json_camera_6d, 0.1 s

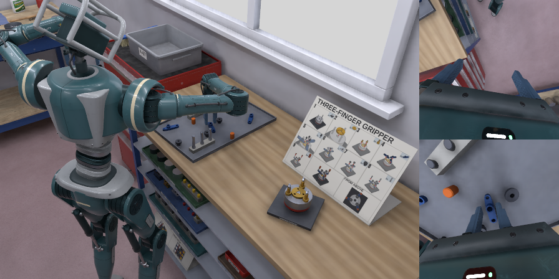R 3 -85 1759, 0 80 60, 95 -19 24, 30. L -545 -317 1663, 1 80 60, -100 5 -5, 110. Base. Camera 1023, -1 -80 -60
{"right": {"position": [0.003, -0.085, 1.759], "rotation": [-0.308, -0.570, 0.762, 0.951, -0.186, 0.245], "gripper": 0.030}, "left": {"position": [-0.545, -0.317, 1.663], "rotation": [0.072, 0.599, -0.798, -0.997, 0.052, -0.051], "gripper": 0.110}, "base": [0.000, 0.000, 0.000]}

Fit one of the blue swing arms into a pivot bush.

{"right": {"position": [0.003, -0.081, 1.762], "rotation": [-0.308, -0.570, 0.762, 0.951, -0.187, 0.245], "gripper": 0.030}, "left": {"position": [-0.545, -0.317, 1.663], "rotation": [0.072, 0.599, -0.798, -0.997, 0.052, -0.051], "gripper": 0.110}, "base": [0.000, 0.000, 0.000]}
